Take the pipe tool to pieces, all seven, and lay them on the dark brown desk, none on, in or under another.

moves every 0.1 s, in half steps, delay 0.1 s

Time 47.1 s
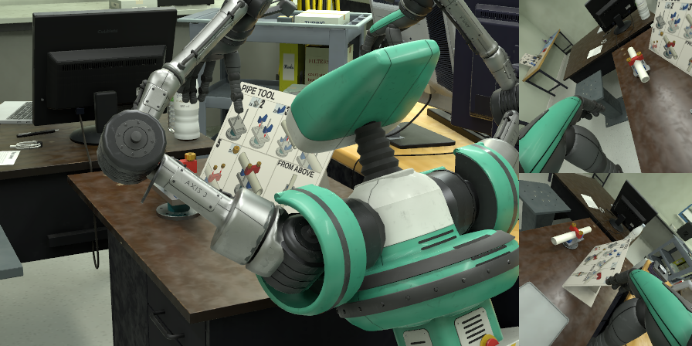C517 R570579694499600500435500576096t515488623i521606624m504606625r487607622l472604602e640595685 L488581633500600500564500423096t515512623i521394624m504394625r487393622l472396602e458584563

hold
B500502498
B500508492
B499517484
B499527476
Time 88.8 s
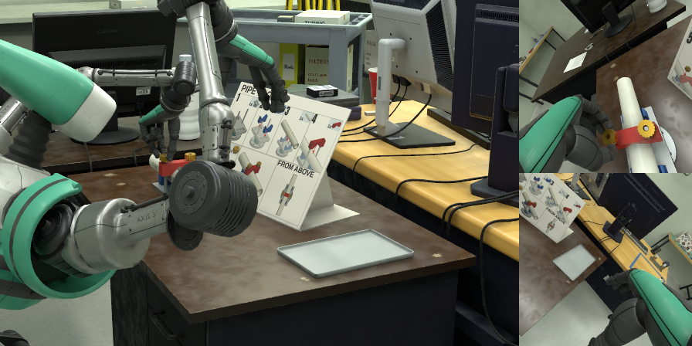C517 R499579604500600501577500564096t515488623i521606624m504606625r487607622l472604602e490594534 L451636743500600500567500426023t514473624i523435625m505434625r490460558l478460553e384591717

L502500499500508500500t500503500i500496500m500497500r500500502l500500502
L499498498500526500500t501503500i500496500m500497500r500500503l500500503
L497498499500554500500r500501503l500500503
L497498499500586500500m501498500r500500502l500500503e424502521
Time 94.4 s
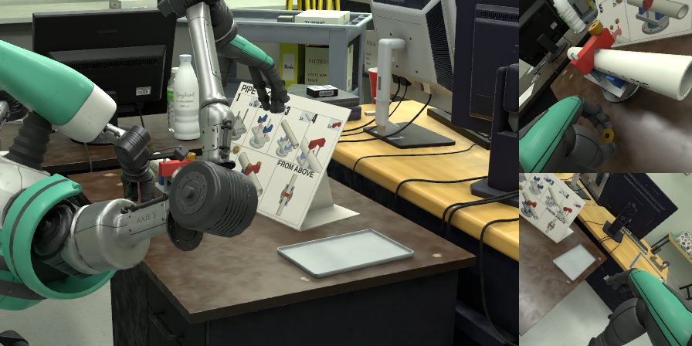C517 R499579604500600500577500564096t515488623i521606624m504606625r487607622l472604602e490595534 L443667717500600500501500400018t515469624i523437625m506437625r490457555l478458551e366598723

hold
hold
L500502500
hold
Lt503481493
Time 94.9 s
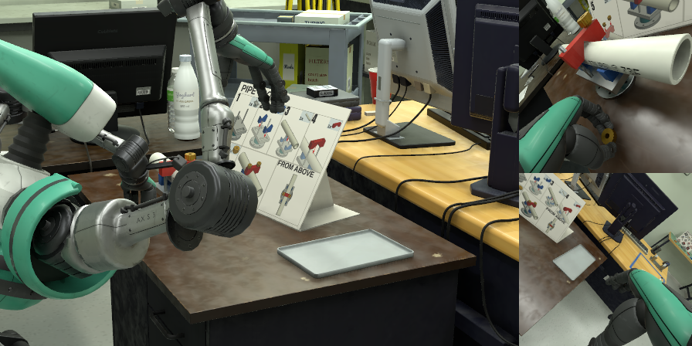C517 R499579604500600501577500564096t515488623i521606624m504606625r487607622l472604602e490595534 L443671717500600501498501400018t514469624i523437625m506437625r490457555l478458551e367599724

L500500500
hold
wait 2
Lt502488497i499506498m500505498
Lt500498500i500501500m500501500
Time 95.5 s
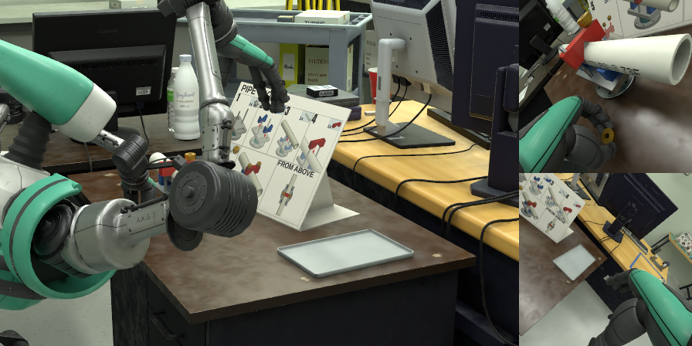C517 R499579604500600501577500564096t515488623i521606624m504606625r487607622l472604602e490595534 L443671717500600501498501400018t515469624i523437625m506437625r490457555l478458551e367599724

Lt500501500i500499500m500499500
L498498501500498500500t500501500i500498500m500498500
L498490501t500502500i500498500m500498500
L498480501500500500500t500502500i500498500m500497500
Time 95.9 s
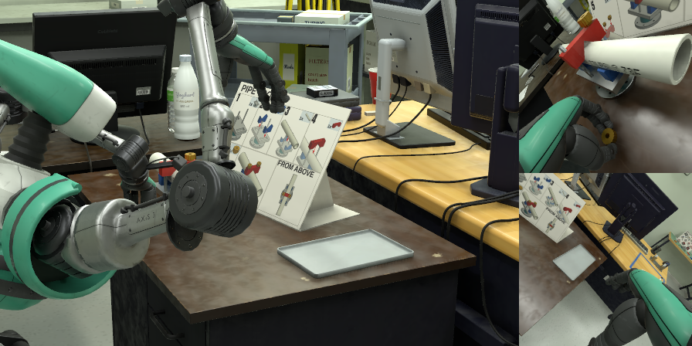C517 R499579604500600500577500564096t515488623i521606624m504606625r487607622l472604602e490595534 L443670717500600500499500400023t515472624i524434625m506435625r490457555l478458551e366599724

L500464500500510500500t500507500i500493500m500492500r500502502l500501502
L502454499500522500500t500507500i500493500r500501504l500501503
L502450499500532500500r500502507l501502506e459510505
L500454500500538500500l501501503e452516506
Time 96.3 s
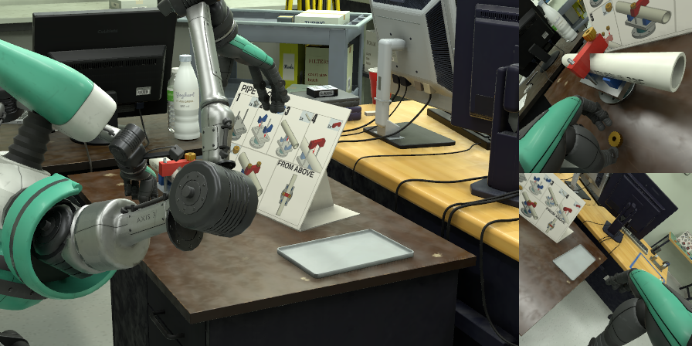C517 R499579604500600501577500564096t515488623i521606624m504606625r487607622l472604602e490594534 L443662717500600501486501401036t514479624i524428625m506427625r490458559l478459554e361599724

L499458503500540500500r500501503e451530508
L504458505500542500500r500500502l500500502
L506458508500542500500r500500502
L507458512499540498500
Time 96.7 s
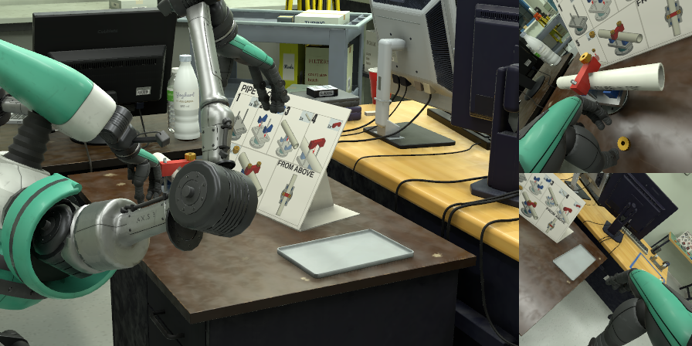C517 R499579604500600500577500564096t515488623i521606624m504606625r487607622l472604602e490595534 L443655717500600501462500408038t514479624i524427625m506427625r490459563l478460556e354603725

L506458513499540498500r500500502l500500502
L508460514500540500500
L509460516500542500500e476518500
L510462517500542500500r500501501l501501501
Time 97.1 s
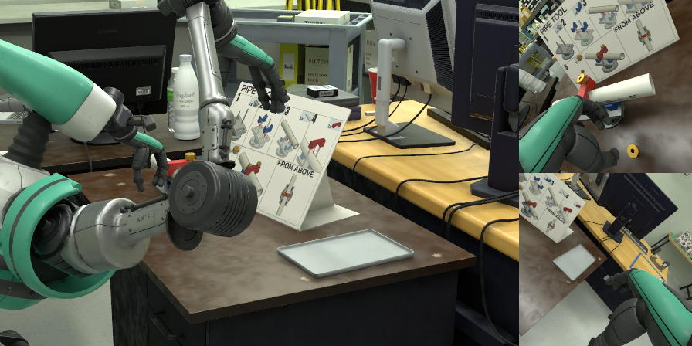C517 R499579604500600501577500564096t515488623i521606624m504606625r487607622l472604602e490595534 L445647720500600500438500422038t514479624i524427625m506427625r490459565l478460559e347605724

L510464517500542500500
L513464519500540500500
L516466521499540498500
L518468525499540498500t501501500i500499500
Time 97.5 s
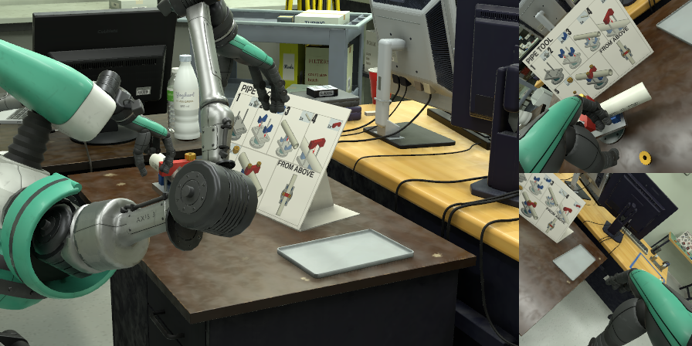C517 R499579604500600501577500564096t515488623i521606624m504606625r487607622l472604602e490594534 L448638724500600500416500446038t514479624i524427625m506427625r490460566l479461560e344607724

L518468527500542500500
L518470527500542500500m500499500
L521472528500542500500
L521476528500540500500
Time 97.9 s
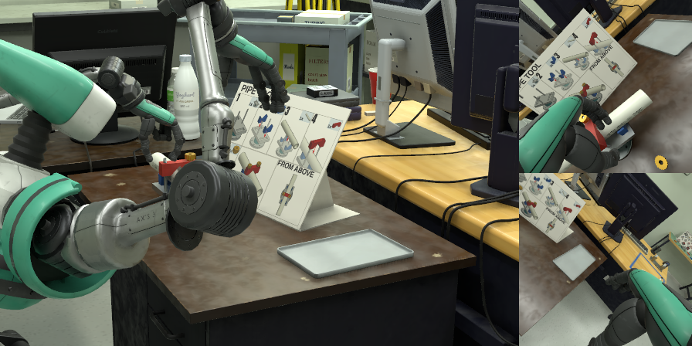C517 R499579604500600501577500564096t515488623i521606624m504606625r487607622l472604602e490594534 L451633729500600500405500468039t515480624i524426625m506426625r490460566l479461560e346607724

L523478527499540498500
L523480527499542498500t500501500i500499500e534490503
L524482531502542499500
L524484531502540499500m500499500
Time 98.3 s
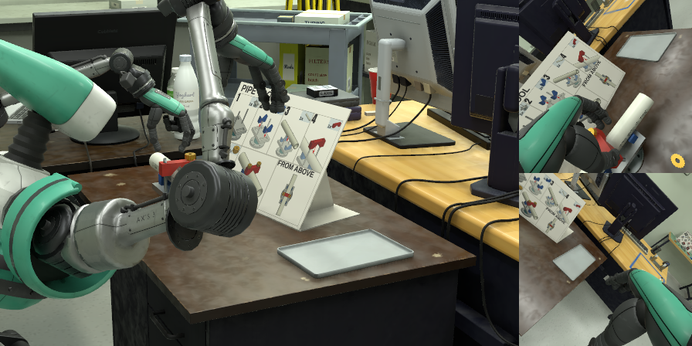C517 R499579604500600500577500564096t515488623i521606624m504606625r487607622l472604602e490594534 L455629735500600499400500497040t515481624i524426625m506426625r490460566l479461560e351606725

L525488533500540500500
L524492535500542500500
L524494535500542500500
L524498535500540500500
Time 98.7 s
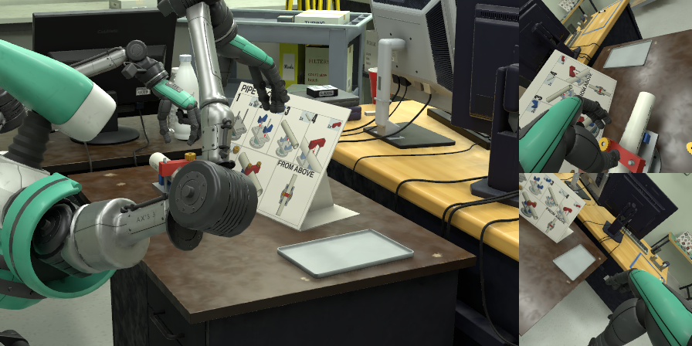C517 R499579604500600500577500564096t515488623i521606624m504606625r487607622l472604602e490594534 L460627742500600499403500525041t515481624i524425625m506425625r490460566l479461560e362605726

L523502533502538499500
L522506530502536499500
L513508520500530500500
L509510511500520500500
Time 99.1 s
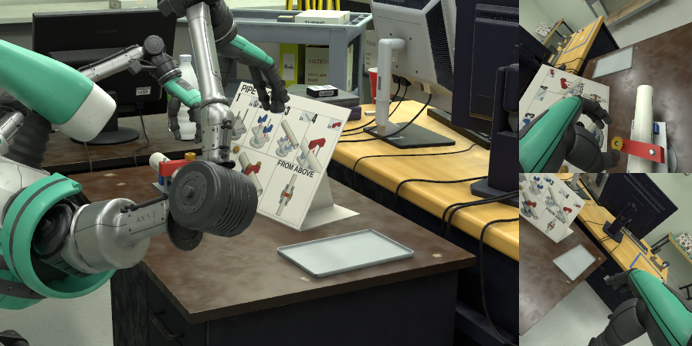C517 R499579604500600500577500564096t515488623i521606624m504606625r487607622l472604602e490594534 L465627748500600499413500549041t515481624i524425625m506425625r490460566l479461560e376606724

L502506505500510500500
L501502502
hold
hold
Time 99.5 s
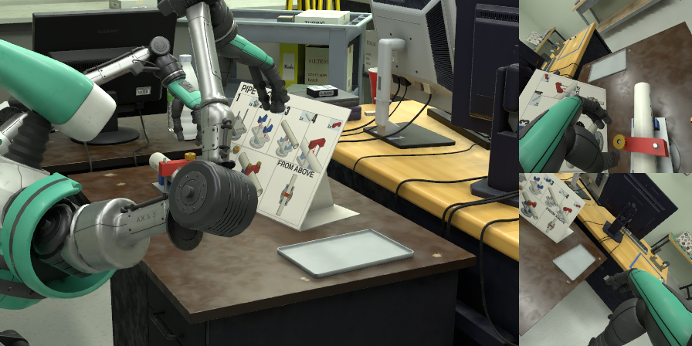C517 R499579604500600500577500564096t515488623i521606624m504606625r487607622l472604602e490594534 L466629749500600499417500555041t515481624i524425625m506425625r490460566l479461560e382606723

L496516502502500499500
L495534504e482510508
L495544504
L498538501
L499528498
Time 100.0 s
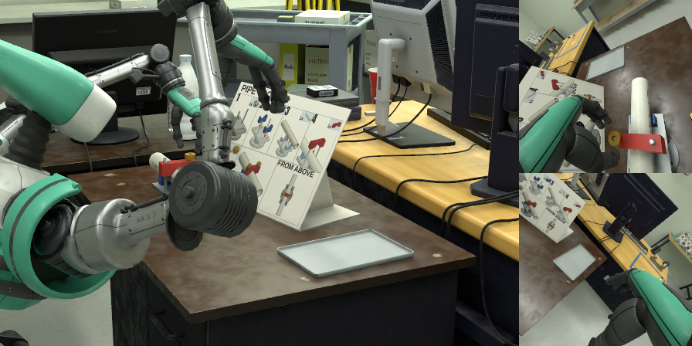C517 R499579604500600500577500564096t515488623i521606624m504606625r487607622l472604602e490595534 L465634750500600500417500555041t515481624i524425625m506425625r490460566l479461560e379608724

L498518496
hold
L498502501
hold
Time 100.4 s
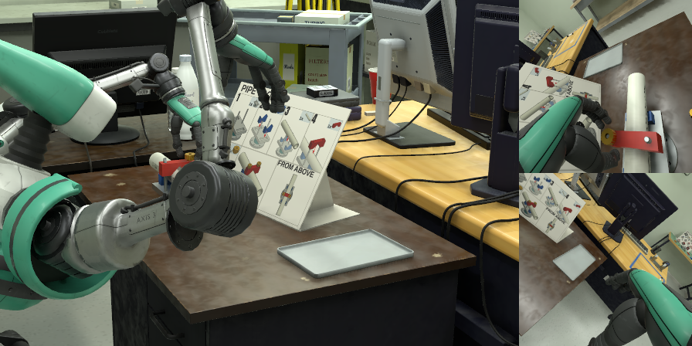C517 R499579604500600501577500564096t515488623i521606624m504606625r487607622l472604602e490595534 L465639750500600500417500555041t515481624i524425625m506425625r490460566l479461560e377610725

L500500500
hold
Lt500495500i500506500m500506500
L499498498500498500500t500489500i500511500m500511500
L500498500500494500500t500488500i500512500m500512500
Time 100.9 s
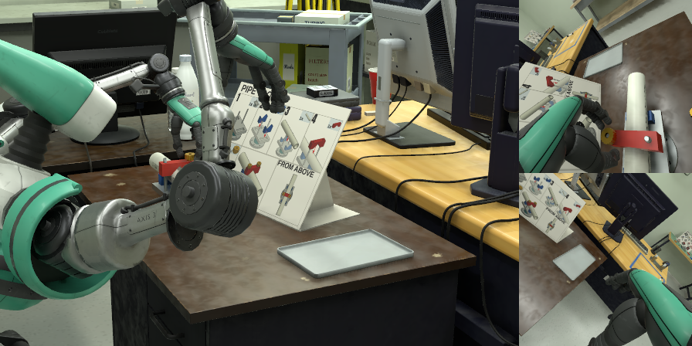C517 R499579604500600500577500564096t515488623i521606624m504606625r487607622l472604602e490595534 L465639750500600500416500555032t515477624i524430626m506430626r490460566l479461560e377610725

L500498500500490500500t500490500i500506500m500506500
L500500500500482500500t500497500i500505500m500505500
L498500501500470500500t501491497i499506498m500506497r500500499l500500499
L498500501500456500500t502478492i498512496m499511495r500500497l500500497
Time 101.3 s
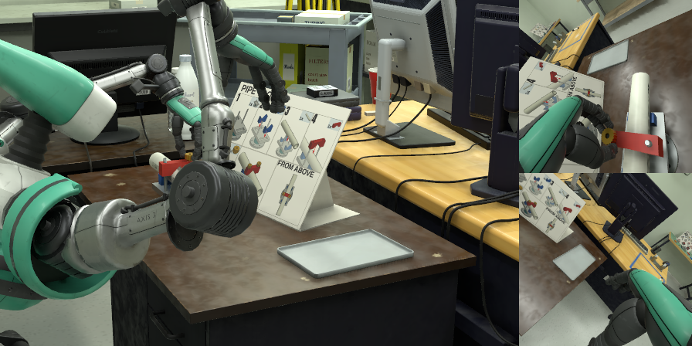C517 R499579604500600501577500564096t515488623i521606624m504606625r487607622l472604602e490595534 L465639750500600500412500547021t515471625i524436626m506436626r490460566l479461560e375610726

L498500501500442500500t504468486i497516493m499516492e445492505
L497498499500426500500t504470487m499515493r500500497
L498498501500410500500t505469487i497517494m499516493r500500497l501499497
L500498500500398500500e461472495
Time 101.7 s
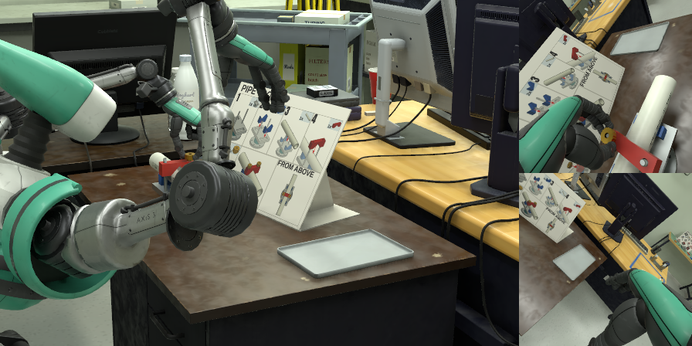C517 R499579604500600501577500564096t515488623i521606624m504606625r487607622l472604602e490595534 L465639749500600500400500505017t515469623i524437625m506437625r491460563l479461557e366609726

L499498498502392499500t504470487i497518494m500516493r500500497
L501498497502392499500r500500497l500500498
L501498497500392500500t503471488i497517494m501514494l500500498e529462487
L501498497500392500500t503473489i497516494r499499497l500500498
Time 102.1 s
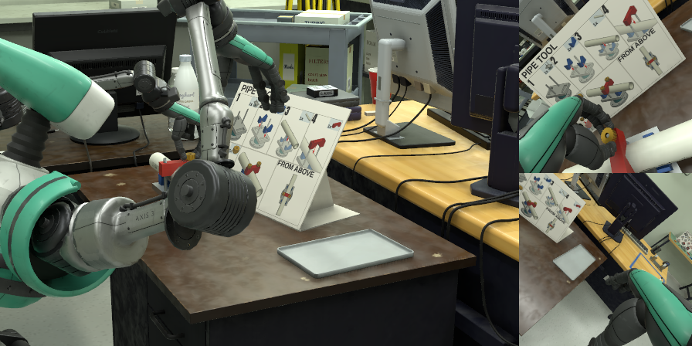C517 R499579604500600500577500564096t515488623i521606624m504606625r487607622l472604602e490594533 L465639749500600500422500437017t515469624i525438625m506438625r491460559l479460554e361603725

L502498499500390500500t504475490i497515495m499513494l500499498
L500498500500390500500t502487496i498507498m499507497r500500499l500500499e583464474
L500498500501392502500t501499500i500499500m499500500r501501501l500500501
L500498500499392503500i500499500
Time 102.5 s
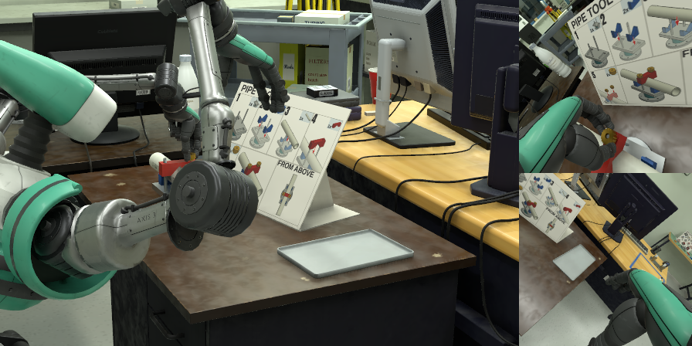C517 R499579604500600501577500564096t515488623i521606624m504606625r487607622l472604602e490595534 L466638750501600500485501401018t514470624i525438625m506438625r490460557l479460552e373596722

L502500499499392503500t500498500i500501500m500501500e609496459
L501500497501402502500t501499500i500499500m501499500
L501500497501418502500t501499499i500498500m501498500
Lt502503499i500493499m500494499r500500501l500500501
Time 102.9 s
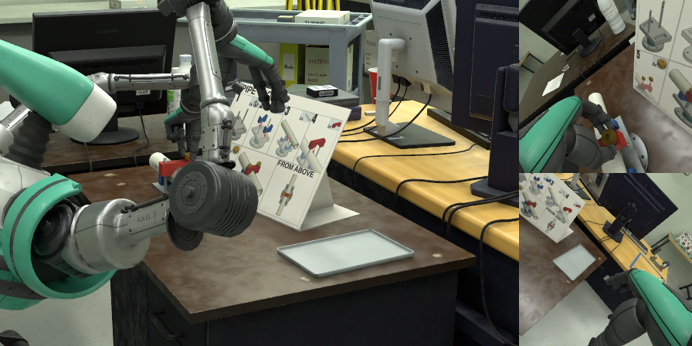C517 R499579604500600500577500564096t515488623i521606624m504606625r487607622l472604602e490595534 L466638750500600501552501415021t513472624i525437626m507436626r491460558l479460553e392595715

L499502498498504501500t502506499i499492499m500492499r499500503l500500502
L497500499498554501500t502506500i499494500e449486523
L496498500500592500500t501503501m500497501r499499505
L497498499500612500500i500500501m500500501l500500502
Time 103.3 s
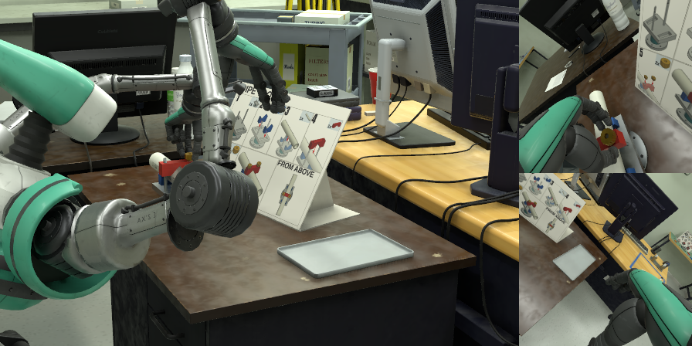C517 R499579604500600501577500564096t515488623i521606624m504606625r487607622l472604602e490595534 L466639750500600500543501410034t515478624i524429625m507428625r490461561l478460555e394595714

L497500499500620500500r500499503e389508540
L499500498498622501500m500501500r500500502
L500498500497622499500r500500502l500500502
L498498501499620498500e420536522
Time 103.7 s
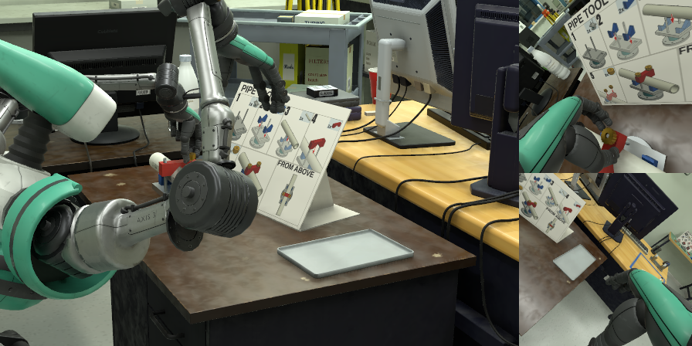C517 R499579604500600501577500564096t515488623i521606624m504606625r487607622l472604602e490595534 L466639749499600500463500407034t515478625i524429626m507429626r490460565l478460557e373596722

L498498501499618498500
L497498499499616498500t499499500i500501500m500501500l500500501
L498498501497616499500
L499498503497616499500t500498500i500502500l501501501
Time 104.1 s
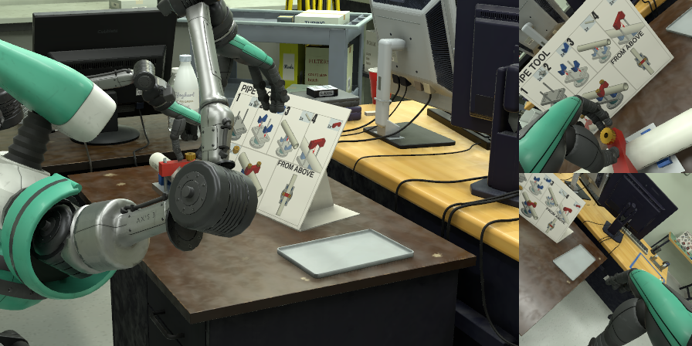C517 R499579604500600501577500564096t515488623i521606624m504606625r487607622l472604602e490595534 L465639749499600501404499472033t515477625i524430626m507429626r490460566l478460558e361605726

L501498502497616497500t500491499i499505499m500505499r500500499l501501500e550524504
L503500501497610497500t500496500i500505500m500505500r500501500l501501501
L503498501498588496500t500495500i500506500m500505500r500501500
L502500499499562498500t500497500m500505500r500500501l500500501
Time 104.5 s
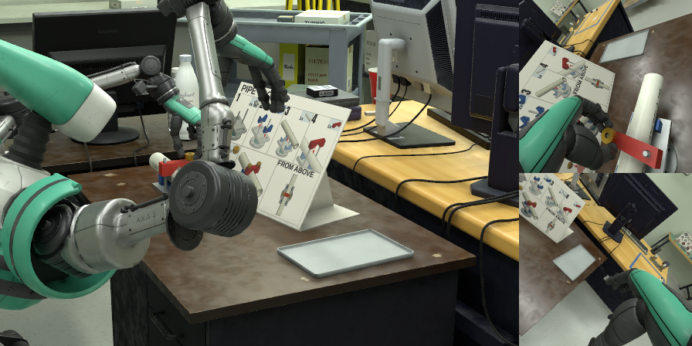C517 R499579604500600501577500564096t515488623i521606624m504606625r487607622l472604602e490595534 L465638749500600500410500543023t515472624i524435626m507434626r490460566l479461559e373610726

L499500498500532500500t501492498i499503499m499504499r500499499
L499500498t502479493i498509497m499509496r500500497l500500498
Lt503469487i498514495m499513494r500500497
Lm500513493r500500497l501500497
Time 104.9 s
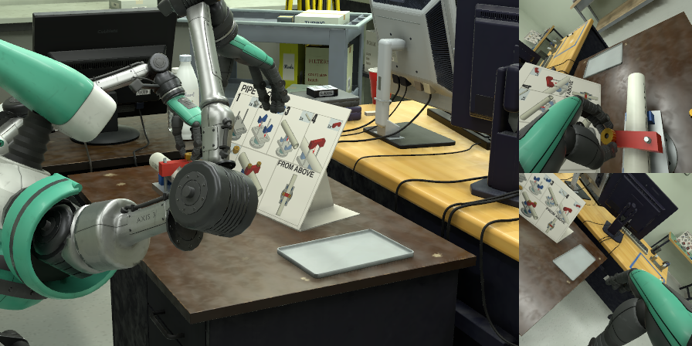C517 R499579604500600500577500564096t515488623i521606624m504606625r487607622l472604602e490595534 L465638749500600500417500555018t516469624i523436625m506436625r490460565l479461559e377610725

Lt503470487i498516494m500515493r500500497l501499497
L501498497500484500500t502473489i498514495m500513494r500500497
L501498497500464500500t502475491i498512496m499512496r500500497l500500498e461492506
L500498500500432500500t502476491i498511496m499511496r500500497l500500498
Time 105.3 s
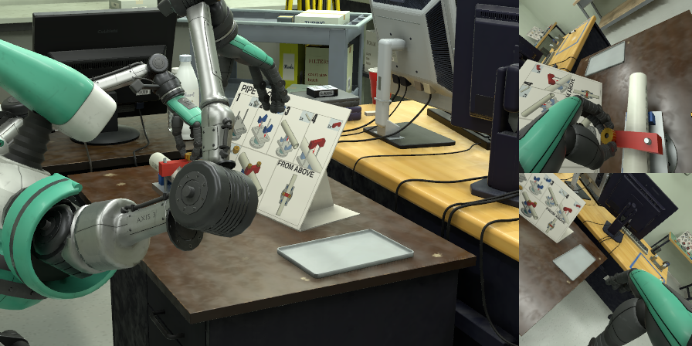C517 R499579604500600500577500564096t515488623i521606624m504606625r487607622l472604602e490595534 L465639749500600500411500546017t515469624i525438625m506436625r490460561l479460555e374610726

L500498500500406500500t502478492i497510497m499510496l500500498
L500498500502392499500t502480493i497509497r500499497l500499498
L502498499501390497500t502481494m500509497l500499498e453470492
L502498499499388498500t502482494i499509497m500508497
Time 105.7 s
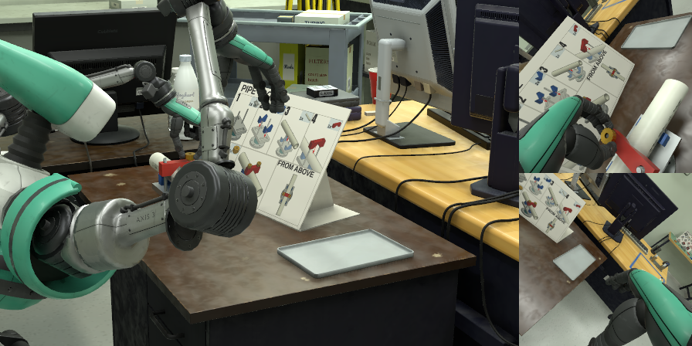C517 R499579604500600501577500564096t515488623i521606624m504606625r487607622l472604602e490594534 L465638749499600500401499489018t515469624i523437625m505437625r490460558l479460553e363607726

L500498500499386498500t501481494r499499499l500499499
L500498500500384500500l500499499e533458485
L503498501500380500500t501480493i498509497m500509496r500499499
L501498502501378502500e585456474
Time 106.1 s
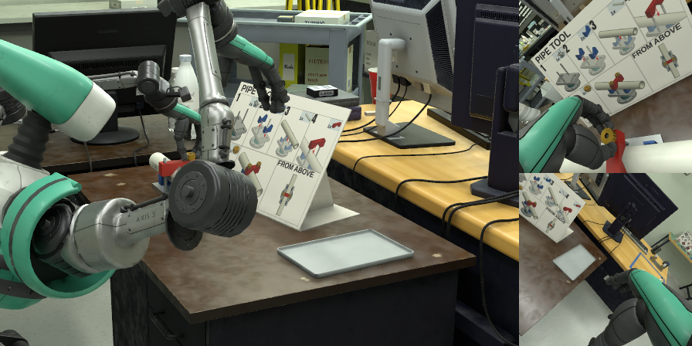C517 R499579604500600500577500564096t515488623i521606624m504606625r487607622l472604602e490595534 L466638749501600500446500416018t515469624i524437625m506437625r490459557l478458551e366598723

L501498502501378502500
L499498503501378502500t502479493r499498499
L499500503501376502500e616490455
L498500501499386503500t501487496i499505498m500505498r500499500
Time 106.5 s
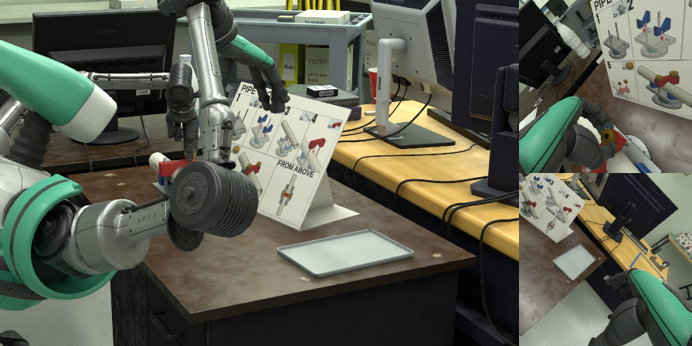C517 R499579604500600500577500564096t515488623i521606624m504606625r487607622l472604602e490595534 L466638750501600500516500401018t514470624i524437625m506437625r490457556l478458551e381594719

L499500498499410503500t500498500i500501500m500501500r501501500
L498500496499448503500t500501500i500499500m500499500
L498500496501498502500t500502500i500499500m500499500r500501500
L497500499500544500500t500502500i500498500m500498500
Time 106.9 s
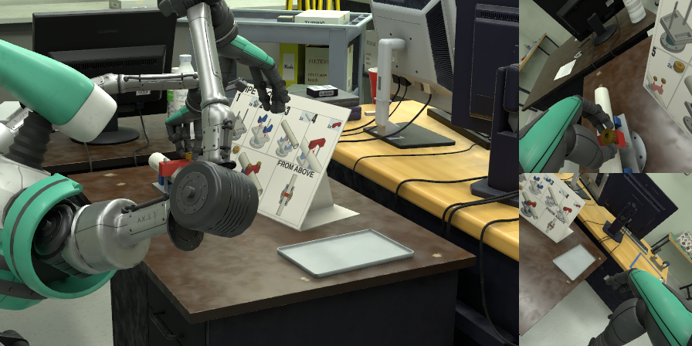C517 R499579604500600500577500564096t515488623i521606624m504606625r487607622l472604602e490595534 L466638750500600501563501422021t514471624i524436625m506435625r491458556l478458551e398595712

L497500499498584501500t500502500i500498500m500498500e421482533
L497500499498608501500t500505500i500494500m500495500r500501502l500501502
L497498499500620500500t501504500i500495500r500501506l500501503
L497498499499622498500r500501505l501503504e388520538
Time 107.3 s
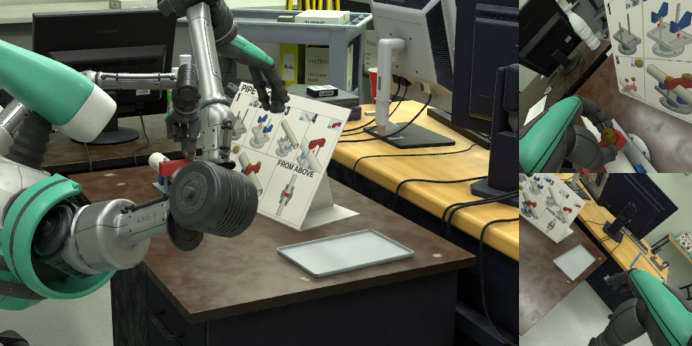C517 R499579604500600501577500564096t515488623i521606624m504606625r487607622l472604602e490595534 L466639750499600501498501400030t514476624i524431625m506431625r490459558l478459553e379594719

L499496498499622498500m501498500l501501505
L499496498499620498500r500500502l500500503
L500500500500618500500r500500502l500500503e440538518
L499500503499616498500i500501500m500501500l500501502
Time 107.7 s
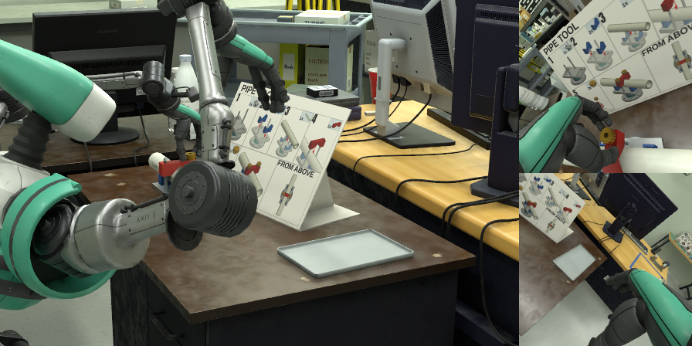C517 R499579604500600501577500564096t515488623i521606624m504606625r487607622l472604602e490595534 L465638749500600500432500427033t515477624i524430625m506429625r490460562l478460557e366599724

L499498503499614498500r500500502l501501503
L498498505497612499500t500498500i500502500m500502500r500500503
L499498503497612499500t500495499i499501500l500500501
L501498502497612499500t500498500i500501500m500502500e567518499
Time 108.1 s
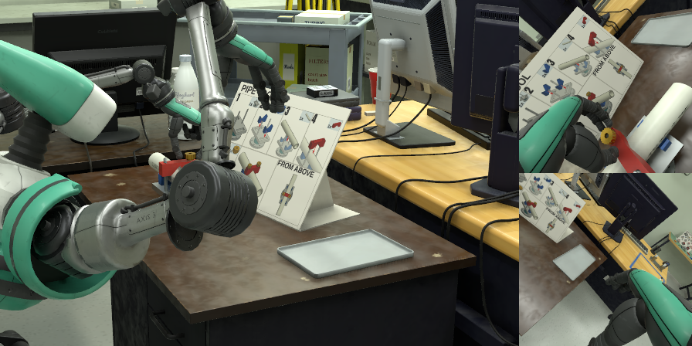C517 R499579604500600501577500564096t515488623i521606624m504606625r487607622l472604602e490595534 L465638749499600501400499496030t515476624i524431625m506431625r491460565l479461560e362606726

L502498499499594498500t500496500i500504500m500505500
L502496499499568498500
L499500498497522499500t500496500i500504500m500505500
L500500500498476501500t500496500i500504500m500504500
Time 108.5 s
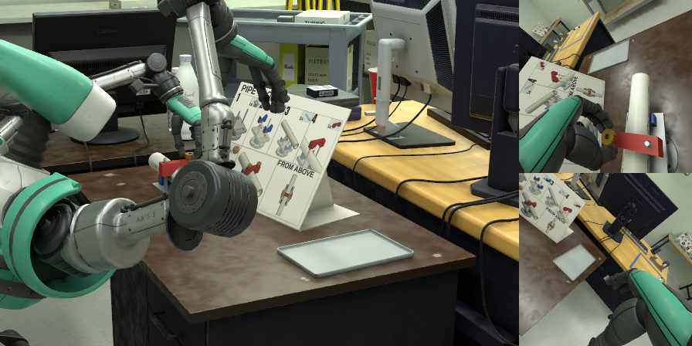C517 R499579604500600501577500564096t515488623i521606624m504606625r487607622l472604602e490594534 L465638750500600500414500551023t515472624i524435625m506435625r490460566l478461560e375609725

L498500501500430500500t500495499i499501500m500502499
L497500499502402499500t501490497i499503499m500504498r500500497l501499498e422478506
L497500499502390499500t502484495i499506498m499507497
L499500498500388500500t502483494i499508497m499509496l501499497
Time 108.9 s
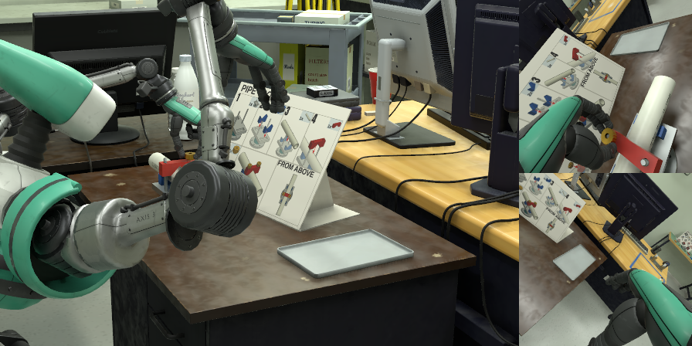C517 R499579604500600500577500564096t515488623i521606624m504606625r487607622l472604602e490594534 L465638750500600500400500504020t515470624i524436625m507435625r491460564l479461559e366608726

L499498498499388498500t503483494i499509497m499511495r500500497l501500497
L499498498502386499500e510460487
L500498500502384499500t503482494i498510497m500511496r499500497l500500498
L500498500501380502500t502483495r499500497l500500498e565452478
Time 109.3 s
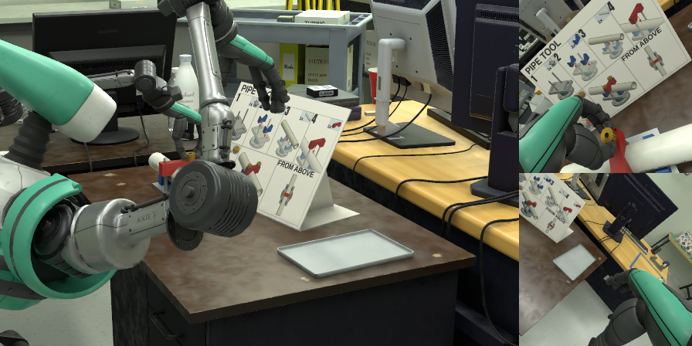C517 R499579604500600500577500564096t515488623i521606624m504606625r487607622l472604602e490595534 L465638749501600500433500426018t516469623i524436625m506436625r490460561l479460555e363599724

L500498500501378502500
L502498499501378502500t501482494r500499497l500500498
L502498499501378502500e613478459
L500498500501378502500
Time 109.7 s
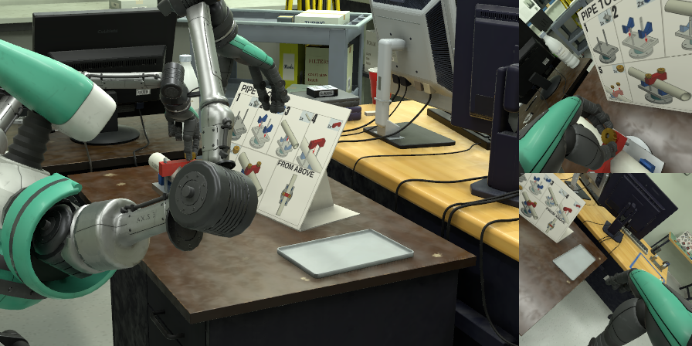C517 R499579604500600500577500564096t515488623i521606624m504606625r487607622l472604602e490594534 L466638750501600500500500400018t516469624i524437625m506437625r490459558l479460553e376594720

L500498500502392504500t501490498i499505499m500505499
L500500500501416502500t501500500i500499500m500500501r500501501l500500501
L499500498501448502500t501501500m500499500
L499500498500476500500t501501500i500498500m500498499
